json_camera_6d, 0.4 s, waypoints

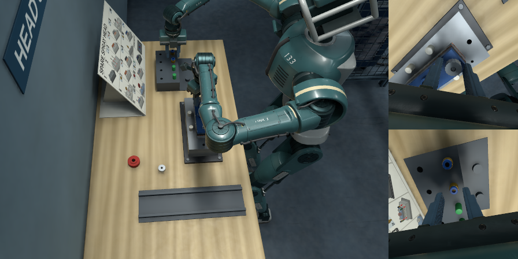R -94 -332 1518, -5 56 83, 99 -5 9, 35. L 25 -116 1349, -5 56 83, 75 -53 40, 37. Base. Camera 1179, 5 -56 -83
{"right": {"position": [-0.094, -0.332, 1.518], "rotation": [-0.091, -0.827, 0.554, 0.995, -0.046, 0.093], "gripper": 0.035}, "left": {"position": [0.025, -0.116, 1.349], "rotation": [-0.659, -0.643, 0.391, 0.751, -0.525, 0.401], "gripper": 0.037}, "base": [0.000, 0.000, 0.000]}

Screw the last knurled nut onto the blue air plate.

{"right": {"position": [-0.094, -0.332, 1.518], "rotation": [-0.091, -0.827, 0.554, 0.995, -0.046, 0.093], "gripper": 0.035}, "left": {"position": [0.025, -0.119, 1.344], "rotation": [-0.655, -0.645, 0.393, 0.754, -0.522, 0.399], "gripper": 0.036}, "base": [0.000, 0.000, 0.000]}
